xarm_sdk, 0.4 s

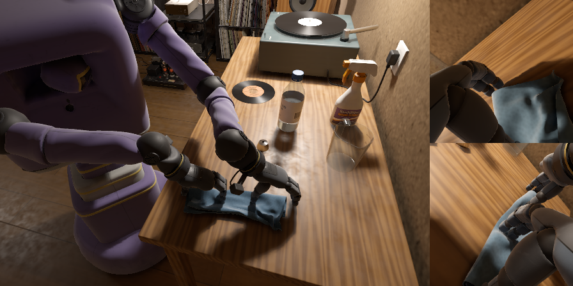R 520 231 17, -1 -3 -100, 52 85 -3, 83, tips 17 -11 104, 26 91 106, 7 91 106. L 626 376 16, 4 4 -100, -52 -85 -5, 83, tips 17 10 104, 26 -92 106, 7 -92 106. Camera 883 89 566, -65 33 -69, 48 87 -4
right.set_servo_cartesian([519.8, 230.7, 17.5, -178.3, 0.5, 148.5])
right.set_gripper_position(850)
right.move_thumb(16.9, -10.8, 104.1)
right.move_index(26.3, 91.0, 106.4)
right.move_middle(7.2, 91.0, 106.4)
left.set_servo_cartesian([625.6, 376.4, 16.1, -176.9, -0.7, -31.3])
left.set_gripper_position(850)
left.move_thumb(17.0, 9.6, 103.9)
left.move_index(26.3, -92.0, 106.5)
left.move_middle(7.2, -92.0, 106.5)

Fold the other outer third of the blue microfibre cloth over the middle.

right.set_servo_cartesian([533.6, 215.7, 16.8, -177.2, 0.4, 148.6])
right.move_thumb(17.0, -10.9, 104.0)
right.move_index(26.3, 90.3, 106.5)
right.move_middle(7.2, 91.9, 106.4)
left.set_servo_cartesian([625.5, 377.4, 13.4, -176.5, -0.6, -31.2])
left.set_gripper_position(841)
left.move_thumb(18.1, 5.0, 105.0)
left.move_index(26.3, -92.0, 106.0)
left.move_middle(7.2, -91.4, 106.5)
